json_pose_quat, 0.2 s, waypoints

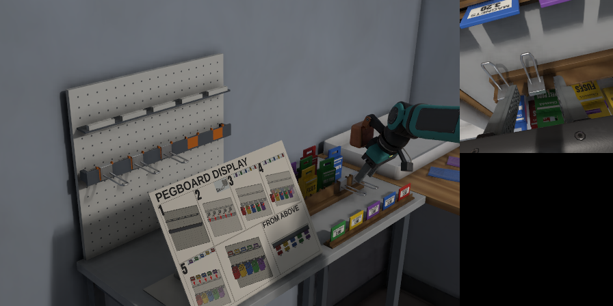R 663 -186 918, 48 9 -87, -17 99 1, 44. Camera -416 1041 1672, 75 -53 -40, -57 -82 0
{"arm": {"position": [0.663, -0.186, 0.918], "rotation": [0.252, -0.080, 0.964, 0.024], "gripper": 0.044}}

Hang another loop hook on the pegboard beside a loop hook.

{"arm": {"position": [0.662, -0.195, 0.905], "rotation": [0.249, -0.078, 0.965, 0.020]}}
